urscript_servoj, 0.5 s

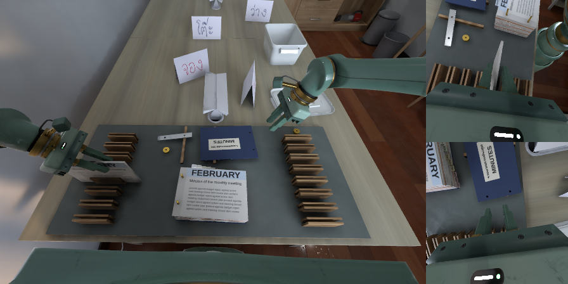R joints 101 39 -118 83 -77 61 98, 533 -185 883, -3 39 -92, 100 9 0, 26. L joints 74 86 -93 113 -75 62 80, 358 314 895, 1 -64 -77, -100 -1 -1, 21. Torso joints 318. Base. Head 2 56. Camera 145 2 1342, 56 2 -83, 3 -100 0
servoj([1.7602, 0.6883, -2.0612, 1.4567, -1.3518, 1.0657, 1.7155]) # right
rq_move(196) # right
servoj([1.2956, 1.5043, -1.6240, 1.9727, -1.3109, 1.0738, 1.3974]) # left
rq_move(206) # left
set_torso([0.318])
set_base([0.000, 0.000, 0.0000])
set_head([0.0323, 0.9798])

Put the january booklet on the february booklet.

servoj([1.7605, 0.6891, -2.0613, 1.4580, -1.3520, 1.0653, 1.7161]) # right
servoj([1.3112, 1.5186, -1.6065, 1.9939, -1.3308, 1.1023, 1.4204]) # left
rq_move(255) # left
